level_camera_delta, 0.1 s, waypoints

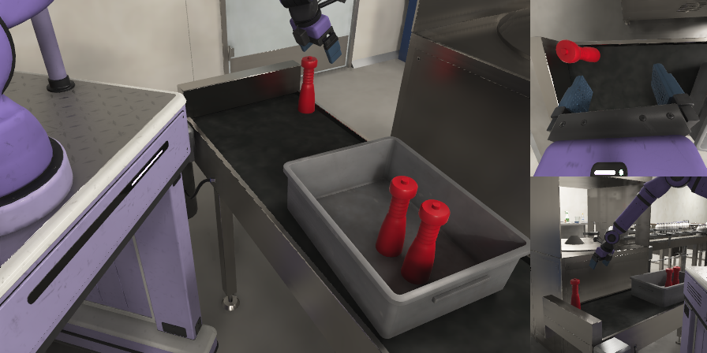R 145 408 1107, 39 87 30, 61 0 -79, 94. Camera 654, 0 60 80, 100 0 0

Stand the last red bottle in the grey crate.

R482508570507482493500
